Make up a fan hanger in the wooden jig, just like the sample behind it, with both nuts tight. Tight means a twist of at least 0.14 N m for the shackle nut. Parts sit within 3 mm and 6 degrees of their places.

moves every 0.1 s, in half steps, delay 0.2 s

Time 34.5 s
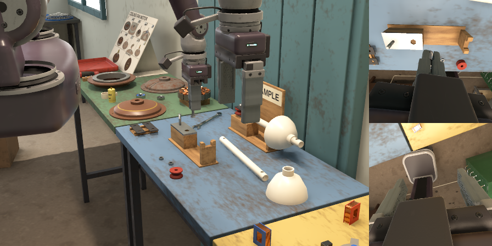C521 R519564427500600500527500404094e478451416 L503606559500600499526499403007e472490536

L489536520
L494528507
L496516501
hold
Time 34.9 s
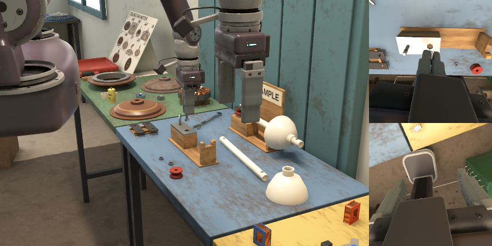C521 R519564427500600500527500404094e478451416 L499613566500600500525500403007e470496542

L498498498
hold
hold
hold
hold
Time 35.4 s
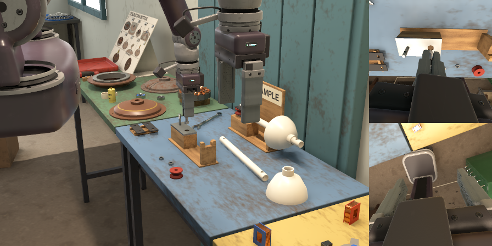C521 R519564427500600500527500404094e478451416 L499614567500600500525500403007e470498543

L500496498
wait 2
L498498498
hold
L497500497
L497506497
L497510497
L498510498
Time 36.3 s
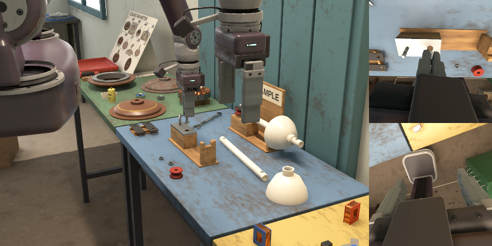C521 R519564427500600500527500404094e478451416 L500614566500600500525500403007e470498543

L498508498
L498510498
L498510498
L498508498
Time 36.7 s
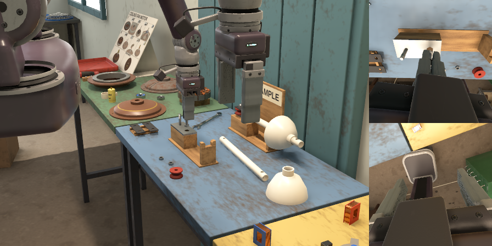C521 R519564427500600500527500404094e478451416 L499617566500600500525500403007e471500543

L498506498
L498504498
L498504498
L500504500
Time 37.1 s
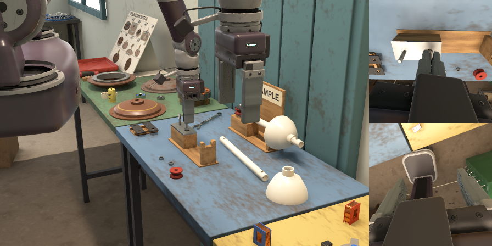C521 R519564427500600500527500404094e478451416 L499619566500600500525500403007e471502543

L500504500
L498504498
L498504498
L498502498
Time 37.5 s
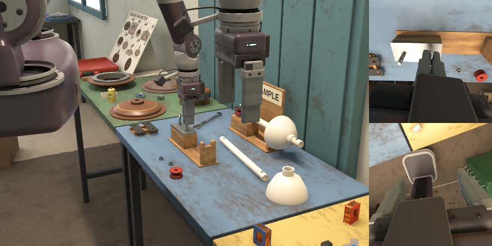C521 R519564427500600500527500404094e478451416 L499620566500600500525500403007e471503543

L498502498
L498502498
L498504498
hold
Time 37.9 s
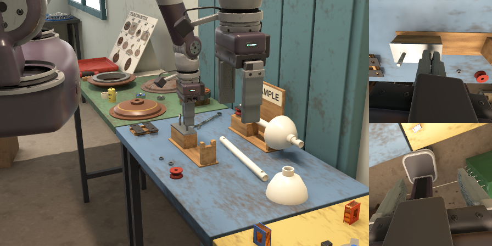C521 R519564427500600500527500404094e478451416 L499621566500600500525500403007e471504543

L498498500
hold
hold
L498498498
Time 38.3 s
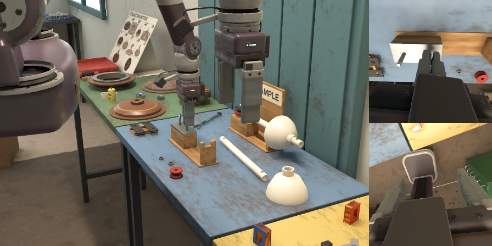C521 R519564427500600500527500404094e479451416 L499621566500600500525500403007e471504543

hold
hold
L498498498500500500524
hold
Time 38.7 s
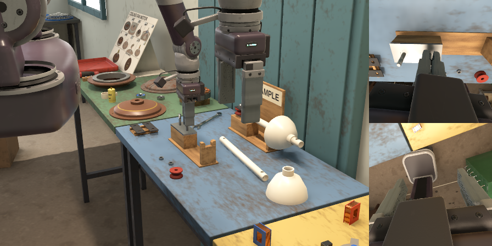C521 R519564427500600500527500404094e478451416 L499621566500600500525500403007e471504543

hold
hold
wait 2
L498488498500500500520
L498476498
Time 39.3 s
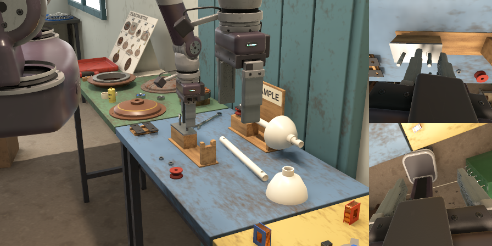C521 R519564427500600500527500404094e478451416 L499621566500600500525500403031e471504543

L498460498
L496448499
L488440510500498500500
L474442523500494500500
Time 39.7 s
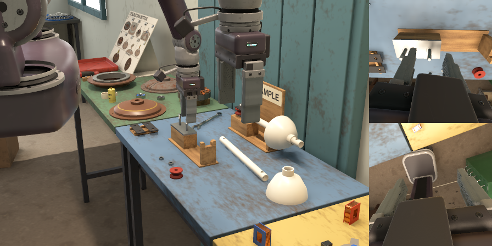C521 R519564427500600500527500404094e478451416 L499615566500600500525500403051e471500543

L460464540500492500500
L451488555500492502500
L446502560500494502500
L443504561500492500500
